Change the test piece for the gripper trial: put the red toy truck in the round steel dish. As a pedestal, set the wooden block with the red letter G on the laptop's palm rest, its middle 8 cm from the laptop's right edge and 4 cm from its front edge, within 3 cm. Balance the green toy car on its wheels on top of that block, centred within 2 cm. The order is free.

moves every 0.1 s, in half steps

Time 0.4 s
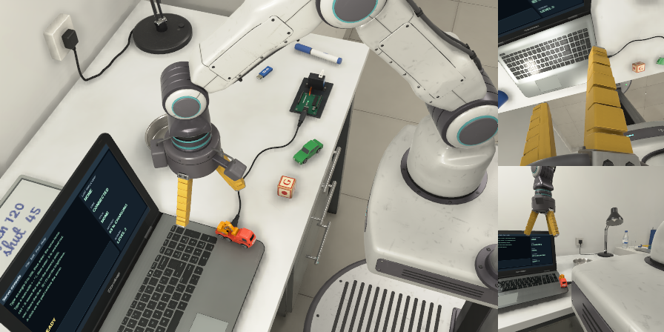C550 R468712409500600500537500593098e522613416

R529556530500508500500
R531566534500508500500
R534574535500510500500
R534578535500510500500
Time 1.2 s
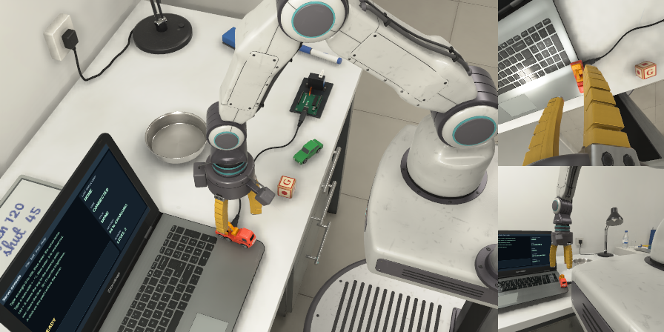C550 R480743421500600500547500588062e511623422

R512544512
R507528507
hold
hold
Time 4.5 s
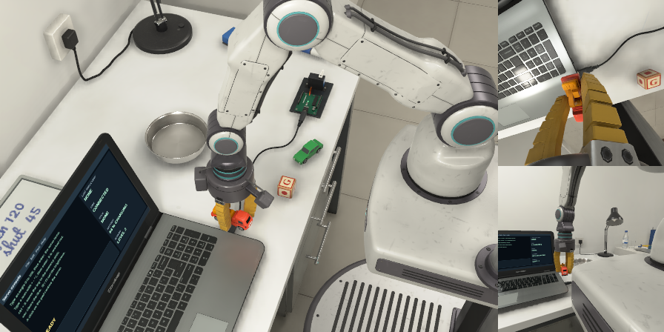C550 R479750425500600500546500589037e507629425

hold
R489500520
R480500543
R473502565
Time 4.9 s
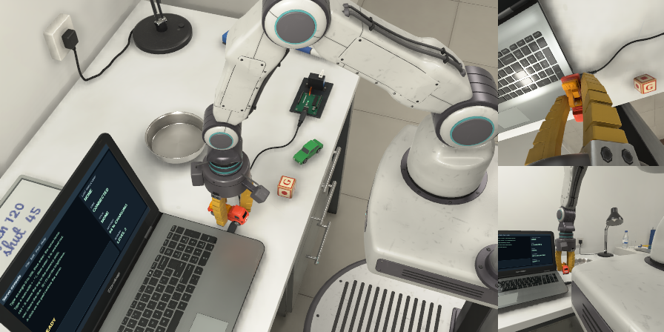C550 R477750429500600500546500589037e507630428

R467502576
R462502582500500502500
R459502589
R457502591
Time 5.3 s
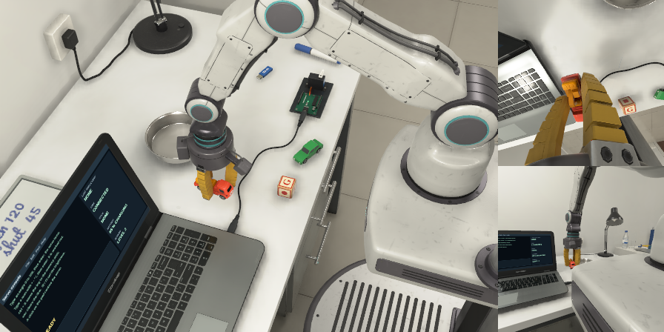C550 R468751447500600500546500589037e505634439

R459502591
R459502591
R459502591
R459502591
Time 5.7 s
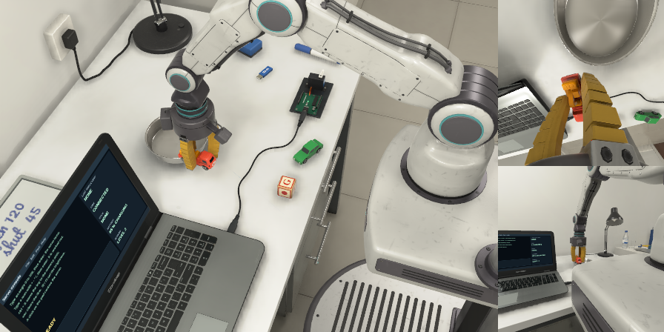C550 R459751467500600500546500589037e504644451

R459502589501498504500
R462502582
R466502572500500502500
R472502557
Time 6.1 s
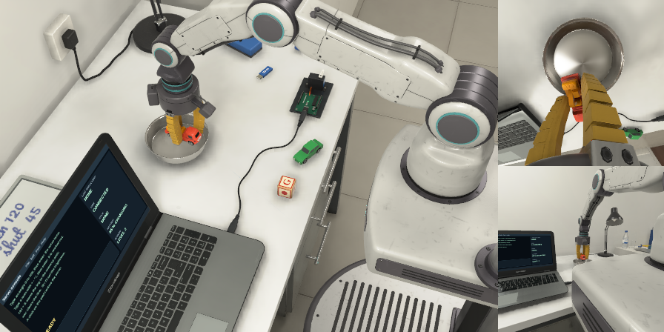C550 R451752485499600500545500589037e503657460

R478502542
R487500524
hold
hold
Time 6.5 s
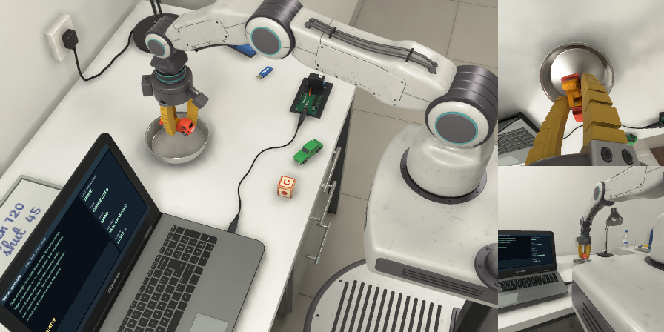C550 R447752491499600501545500589037e502665463

hold
hold
R494516503
R491536505
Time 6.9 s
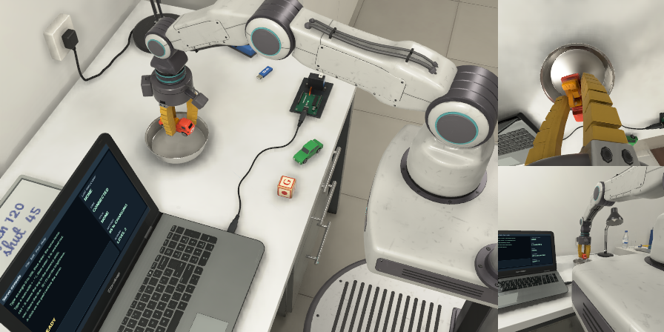C550 R447753491499600501545500589037e502667463

R492546503
R496544503
R500536500
R500524500
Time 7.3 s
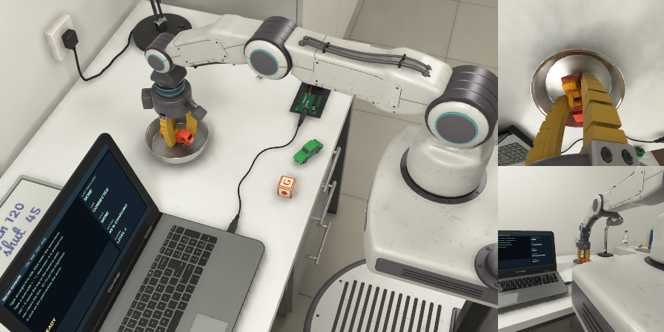C550 R446762492499600500545500589037e501677463

R500510500
hold
hold
hold
R502500502500500500517
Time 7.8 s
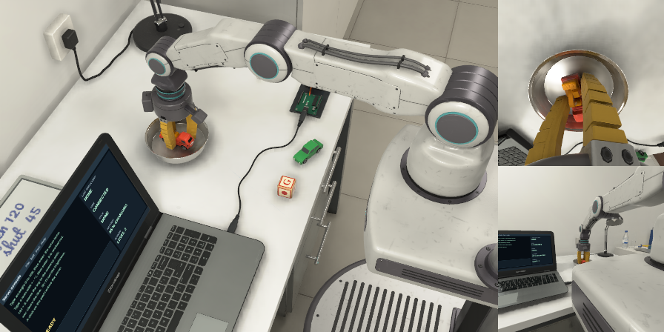C550 R446764492499600501545500589037e501679463

hold
hold
R500498500
hold
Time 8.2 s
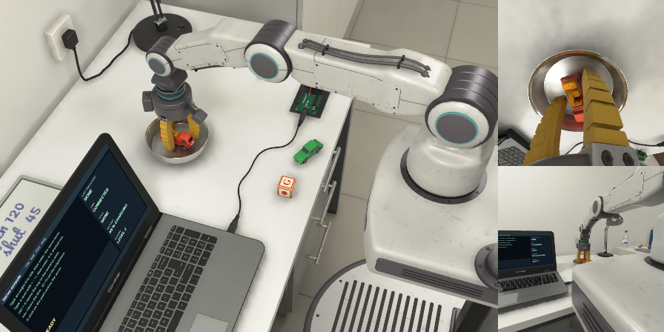C550 R446764492499600501545500589051e501679463

hold
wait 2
R502476500
R504450499
R512428496500502502500
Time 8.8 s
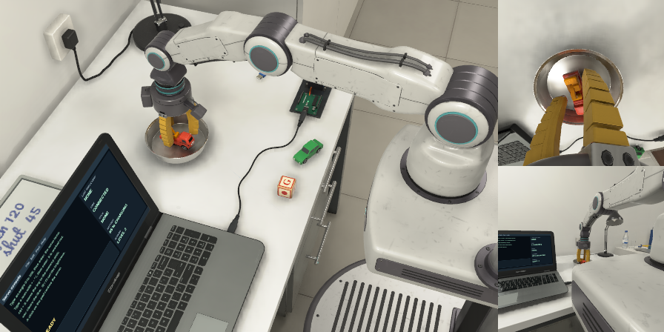C550 R446759492499600501545500589051e501673463

R527426488500506500510
R545452479500510500500
R562486471500512498500
R572502465498512498500
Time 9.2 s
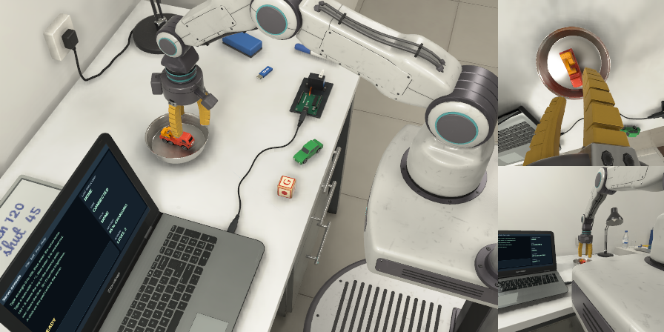C550 R455749487498600501551500586058e505651461

R583506459498514498500
R594508454498518498500
R598508451498518498500
R598510451498518498500
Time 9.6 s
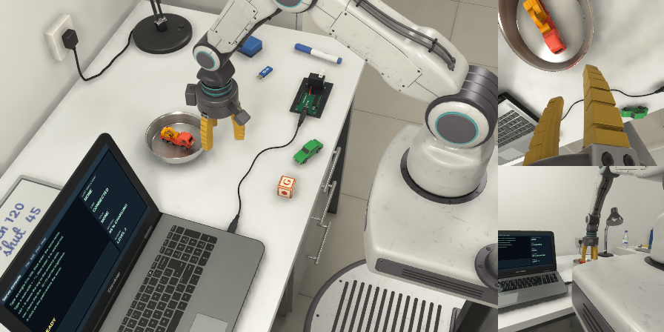C550 R474750478498600501562500579063e511637458

R598510451498518498500
R598508453498518498500
R591508456498518498500
R579508460498516498500
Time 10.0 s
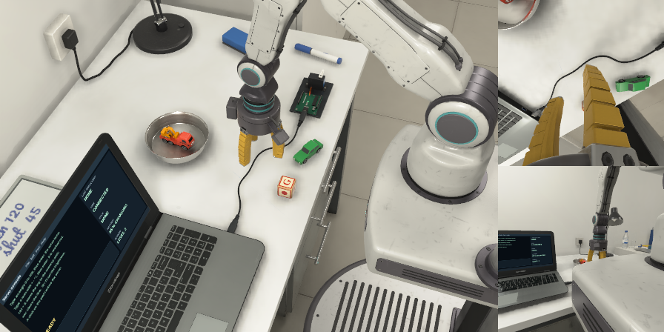C550 R495752467499600501572500569063e515629457

R562506469498512498500
R545504477498508498500
R523502489
R508500497
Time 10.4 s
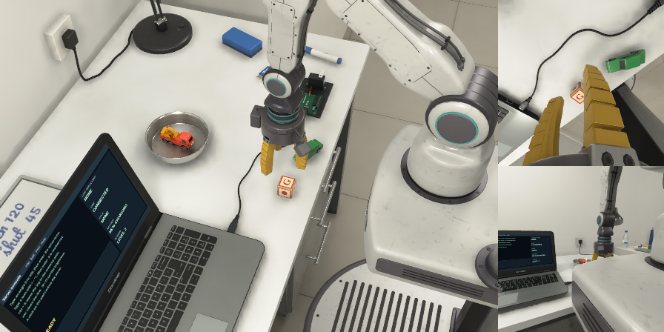C550 R505753462500600500577500564063e516627456

hold
R500500502
R500500502500500500500
hold
R502510488
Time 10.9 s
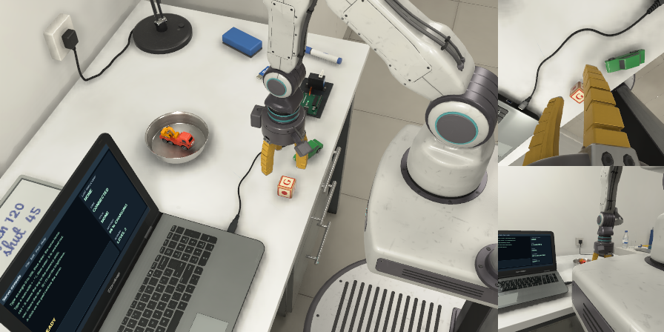C550 R505754462500600500577500564063e516627456

R507526465500502500500
R508542460
R506552473500502500462
R502548486
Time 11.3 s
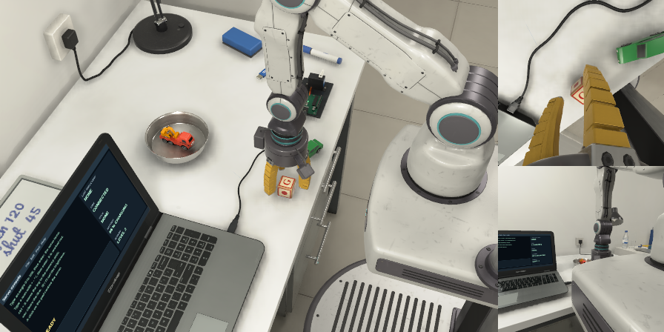C550 R507763454500600500577500563063e510635454

R499536496
R500522500
hold
hold
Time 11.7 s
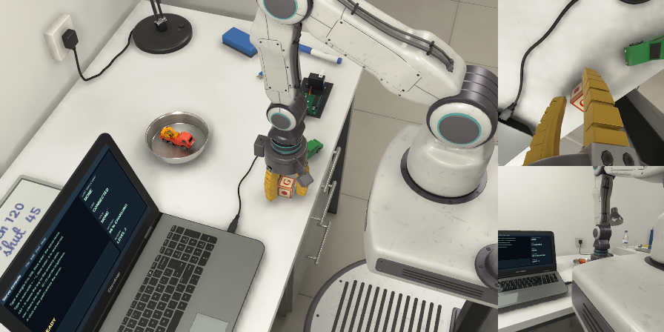C550 R507767454500600500577500563049e507640454

hold
hold
hold
hold
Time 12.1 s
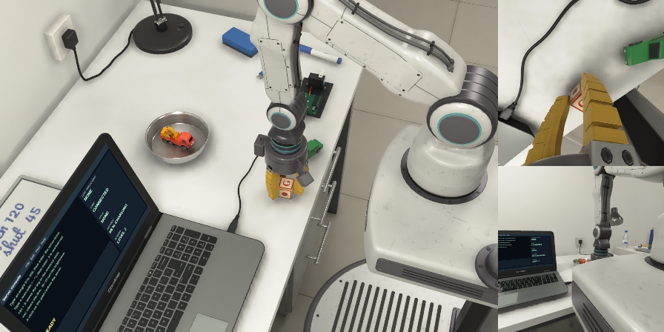C550 R507767454500600500577500563038e507640454

hold
R500500502
R500486502
R500470502
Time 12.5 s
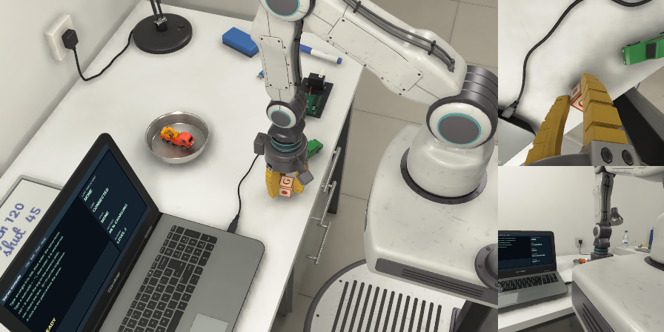C550 R507766454500600500577500563037e508638454

R500456500
R500452498
R497458490
R492470485
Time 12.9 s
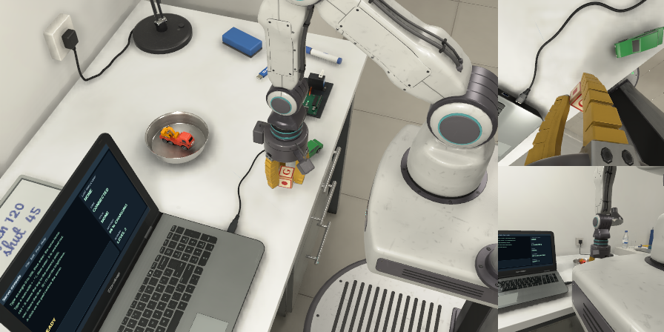C550 R506755453500600500577500563037e512629451

R492484489
hold
hold
hold
hold
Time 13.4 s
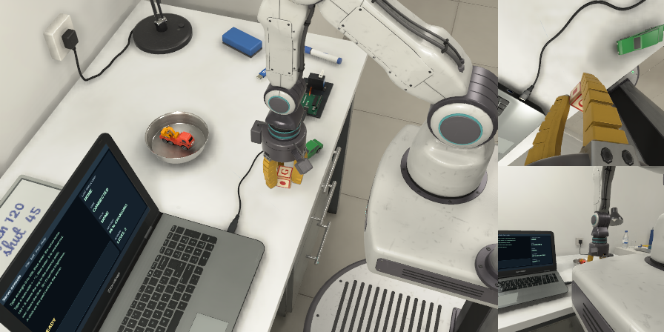C550 R505754452500600500577500563037e513627449

R491500479
R477498455
R466498436
R459498425
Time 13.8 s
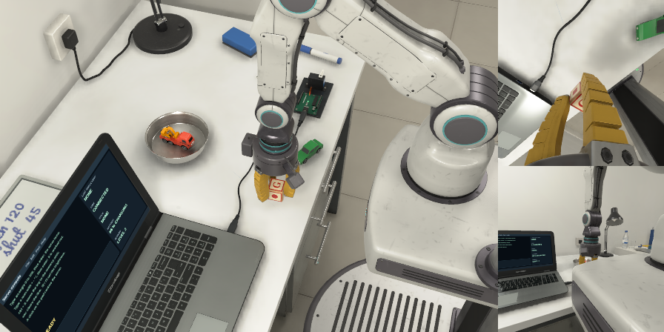C550 R501754443500600500577500563037e510627441

R455498416
R453498412
R452496408
R450496408
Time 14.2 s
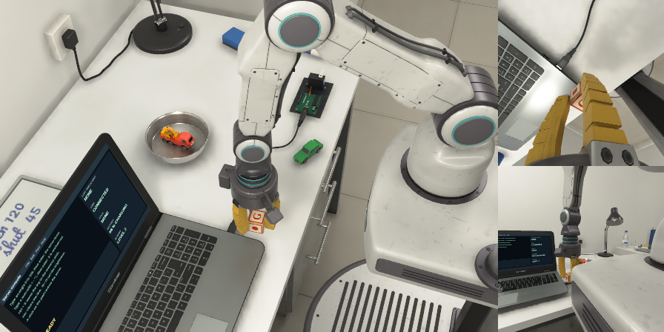C550 R489753420500600500577500563037e507628423

R450498410500498500500
R454502418
R467518438
R480536462
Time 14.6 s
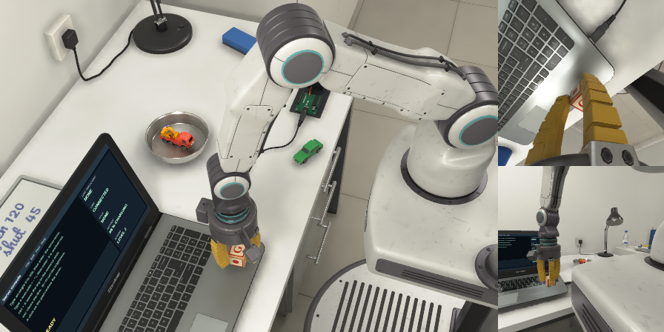C550 R480756404501600500577499564037e506633410

R492538485
R497528496
R500514502
hold
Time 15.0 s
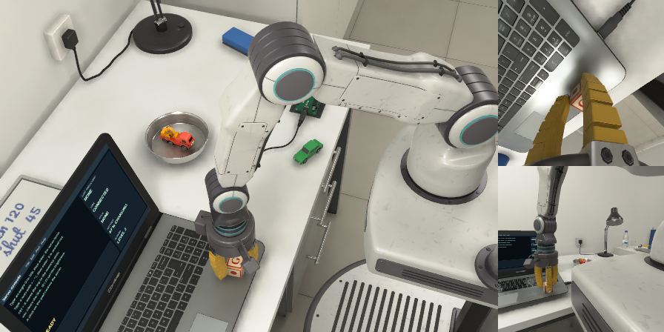C550 R479761403500600500577500564037e503638408

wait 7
R500500502500500500517
hold
hold
hold
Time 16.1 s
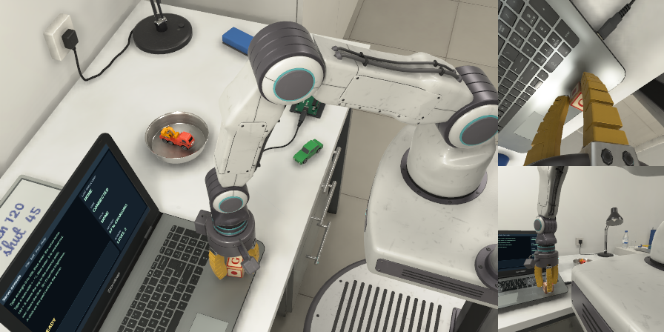C550 R479761403500600500577500564044e503638408

hold
hold
hold
hold
R500474502
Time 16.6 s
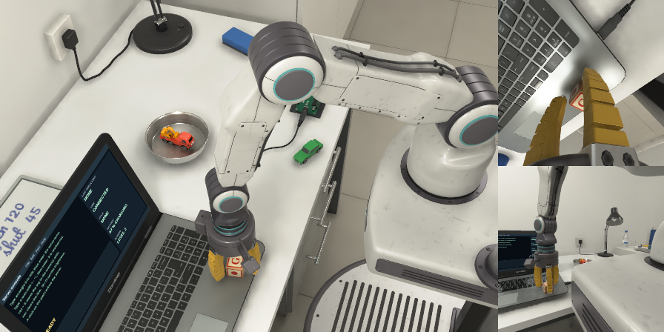C550 R479761403500600500577500564053e503638408

R503450506
R513440522500504500500
R526446543500508500508
R540470567500512500500
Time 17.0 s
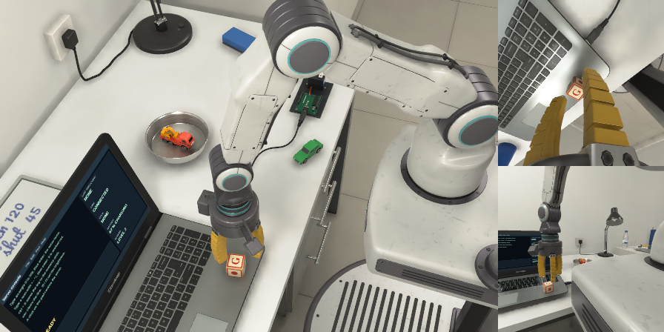C550 R481751406500600500578500562053e509628412

R551496585500514500500
R554506593500514500500
R556506591500514498500
R556506591500516498500
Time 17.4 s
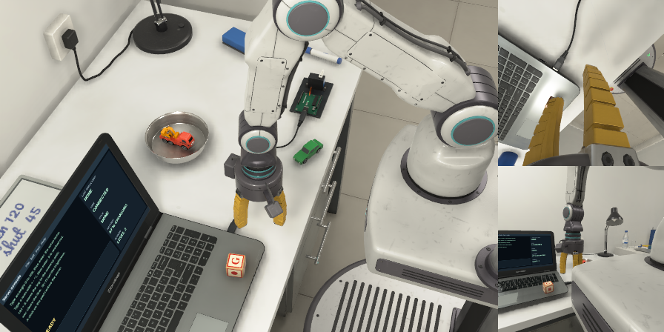C550 R492750425500600500584500554062e510624427

R554506593500516500500
R554506593500514500500
R554508593500514500500
R556508591500516500500
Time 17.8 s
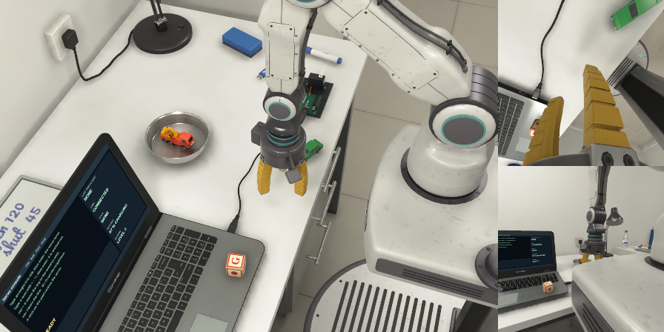C550 R506751447500600500591500542062e514624445

R556508591500516500500
R554508591500516500500
R554508591500514500500
R549508586500514500500
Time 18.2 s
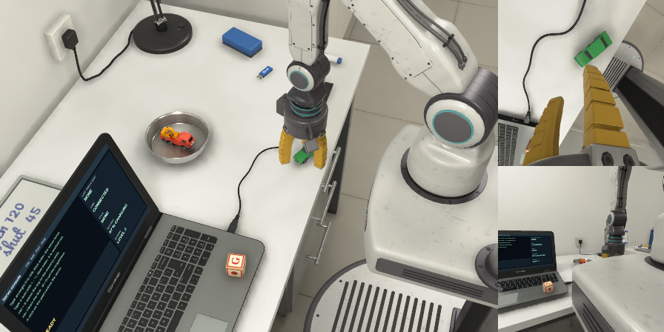C550 R518753467500600500595500531062e523626464

R544506576500512500500
R533504560500510500500
R525504545500508500500
R512504525
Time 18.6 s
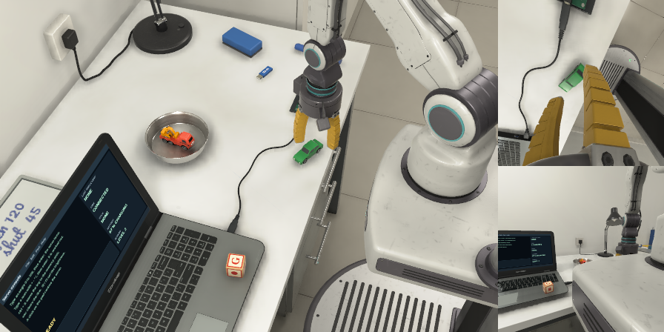C550 R526754480500600500597500524062e532627475

R503502508
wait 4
R498500500
hold
hold
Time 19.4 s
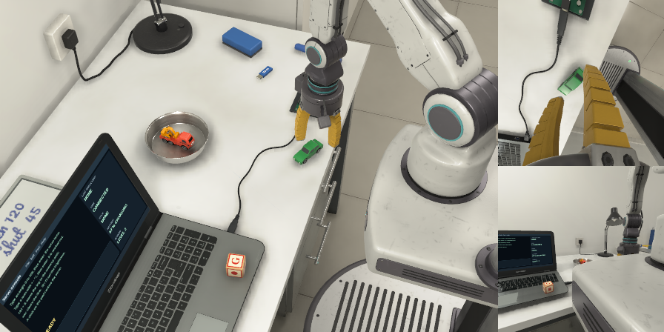C550 R527754482500600500597500523062e532627476

hold
R478516503
R460534506
R466546503
